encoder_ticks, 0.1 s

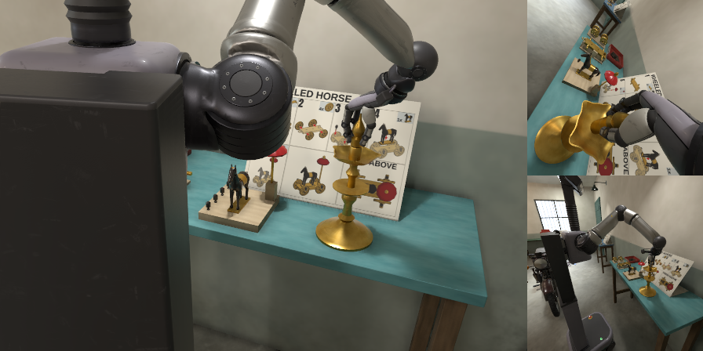R joints 131 3 -53 101 -101 76 45, 434 -356 241, 0 0 -100, 70 71 0, 18, tips 12 23 104, 19 52 106, 4 55 105, -10 47 102. Torso joints 837. Base. Camera -428 -206 566, 90 4 -44, 7 -100 4
3534,2088,1442,3195,900,2915,2559,18,12,23,104,19,52,106,4,55,105,-10,47,102,837,0,0,2048

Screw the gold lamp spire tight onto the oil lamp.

3572,1968,1446,3379,1132,2705,2787,3,14,37,100,18,42,102,4,51,103,-10,47,102,837,0,0,2048
